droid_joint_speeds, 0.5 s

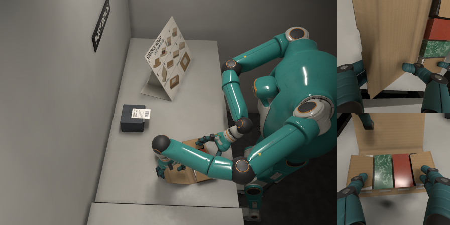R joints 86 -5 -86 85 -147 82 1, 374 239 42, 60 22 -77, 40 -92 5, 118, tips 0 -68 146, 12 67 147, -12 67 147. L joints 62 57 -51 67 -94 96 -134, 495 351 42, -21 -11 -97, -88 -42 24, 31, tips 0 25 129, 12 -24 130, -12 -24 130. Torso joints 485. Base. Camera 421 989 1141, 11 -66 -74, -99 -17 1

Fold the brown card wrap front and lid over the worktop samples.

[0.00, 0.00, 0.00, 0.00, 0.00, 0.00, 0.00, 0.07, 0.000, 0.000, 0.000, 0.000, 0.000, 0.000, 0.000, -0.003, 0.001, -0.02, 0.07, 0.03, 0.16, 0.06, 0.05, 0.10, 0.90, 0.000, -0.023, 0.000, 0.000, 0.014, 0.000, 0.000, 0.015, 0.000, 0.000, 0.000, 0.000, 0.000]
